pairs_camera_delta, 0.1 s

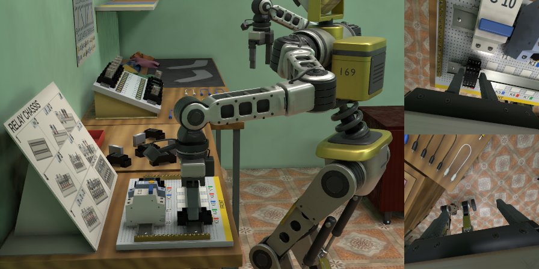R 220 -268 2023, 1 96 28, 56 -24 79, 110. L -19 158 1134, 1 96 28, -5 -28 96, 36. Base. Camera 515, -1 -96 -28

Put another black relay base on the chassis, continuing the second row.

R: position x=+0 y=+0 z=+0 | L: position x=+0 y=-10 z=-2 rotation rx=+0.0 ry=+0.5 rz=+0.1 | base forward=+0 left=+0 turn_left=+0.0
